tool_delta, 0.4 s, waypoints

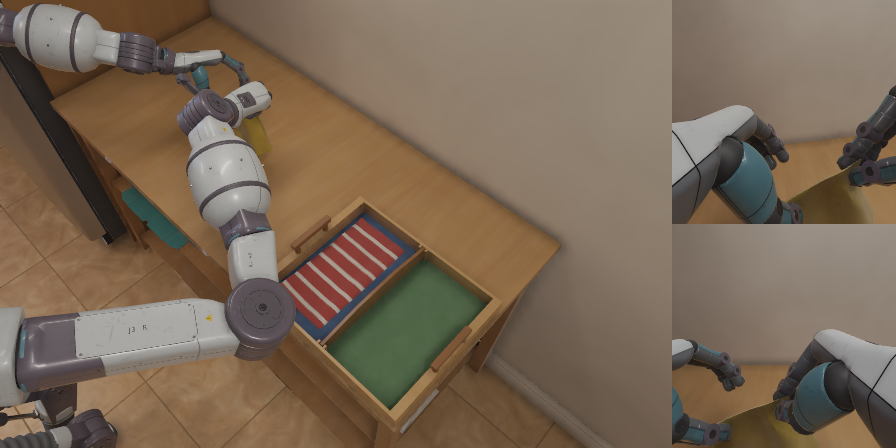R -226 912 1013, -18 82 54, 86 -14 50, 0, tips 20 51 152, 29 69 157, 7 54 151. L -276 936 1096, 53 82 -23, -63 20 -75, 58, tips 21 -19 153, 30 -97 155, 6 -98 154. Base. Camera 1114, -1 81 59, 100 1 0

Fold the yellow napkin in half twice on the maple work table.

R500499501500500500500t505528487i499472488m500496498 L492516505501500500489t500494500i500506500m500506500 B501500500
